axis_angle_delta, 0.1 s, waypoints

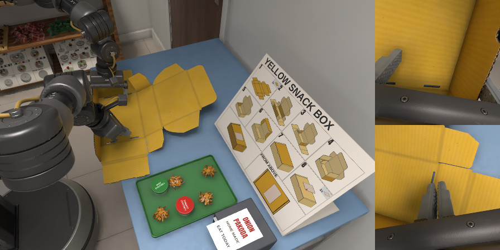R 551 -151 875, 45 16 -88, 30 -95 -3, 4. L 525 54 827, -20 -15 -97, -97 13 18, 109. Base. Camera 540 -703 1528, 24 59 -77, 93 -38 0

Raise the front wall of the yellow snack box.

right position: 1.2 -1.4 0.5; rotation: 0.23 -0.38 0.90 6.5; gripper: 0.0
left position: -0.1 0.1 -0.6; rotation: 0.34 0.89 0.32 0.8; gripper: 11.0
base: 0.0 0.0 0.0
